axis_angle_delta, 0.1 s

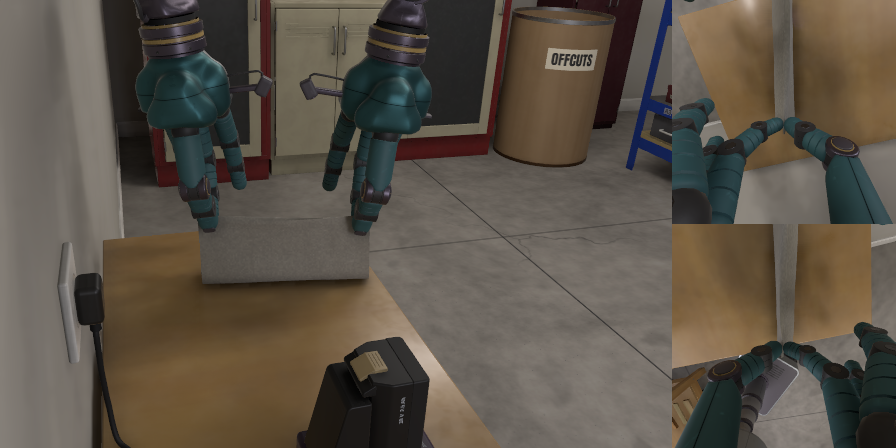R 654 125 975, 11 9 -99, 55 -84 -1, 0, tips 0 -18 233, 37 127 231, 0 10 235, -37 127 230. L 851 246 976, -13 -6 -99, -52 86 2, 0, tips 0 15 232, 37 -127 231, 0 -13 236, -37 -126 231. Camera 271 975 1389, 41 -81 -42, -88 -46 4

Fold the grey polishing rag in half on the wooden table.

right position: -0.3 0.4 -0.5; rotation: -0.63 -0.77 -0.08 0.7; gripper: 0.0; thumb: 0.0 0.9 -0.4; index: 0.0 -0.2 0.1; middle: 0.0 -1.1 -0.4; ring: 0.0 0.0 0.0
left position: -0.3 0.6 -0.5; rotation: -0.75 -0.66 -0.01 0.4; thumb: 0.0 -0.7 -0.3; index: 0.0 0.0 0.0; middle: 0.0 1.1 -0.4; ring: 0.0 0.0 0.0
